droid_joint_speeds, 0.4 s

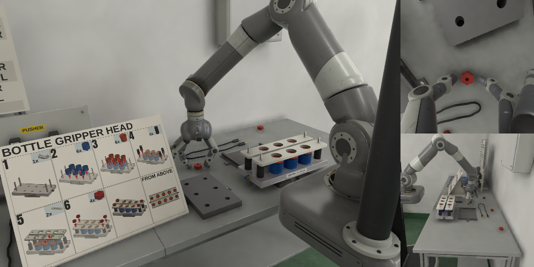R joints 11 37 31 102 -40 55 -45, 597 118 27, 0 0 -100, 47 88 0, 44, tips 0 -35 176, 30 125 157, 0 32 178, -30 124 157. Torso joints 750. Base. Camera -268 625 524, 80 -48 -36, -53 -85 -4

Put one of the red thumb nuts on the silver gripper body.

[-0.02, 0.03, -0.01, 0.00, -0.01, -0.03, 0.02, 0.71, 0.000, 0.000, 0.000, 0.000, 0.000, 0.000, 0.000, 0.000, 0.000, 0.000, 0.000, 0.000, 0.000, 0.000, 0.000, 0.000]
